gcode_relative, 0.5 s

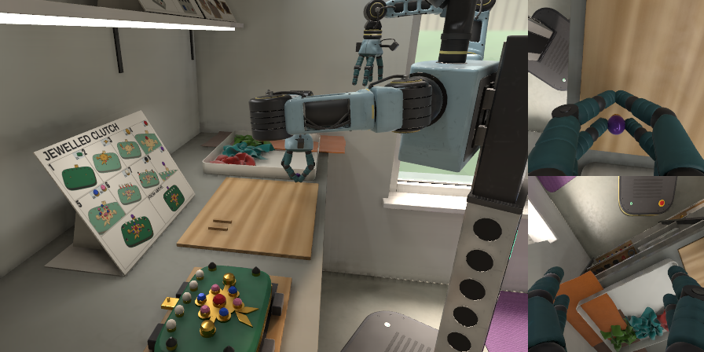R 365 -249 327, 0 0 -100, 0 100 0, 112, tips 19 -66 131, 19 66 131, -19 66 131, -19 -66 131. L 393 131 74, -8 11 -99, 81 58 0, 0, tips 19 5 131, 19 -7 131, -19 -16 131, -19 17 131. Base. Camera -167 1001 476, 58 -73 -36, -78 -62 0

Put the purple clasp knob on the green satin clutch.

T1 G91 G1 X-0.1 Y0.5 Z0.1
T2 G91 G1 X-17.1 Y86.1 Z14.0 A0.1 B0.1 C-6.0 S0.0
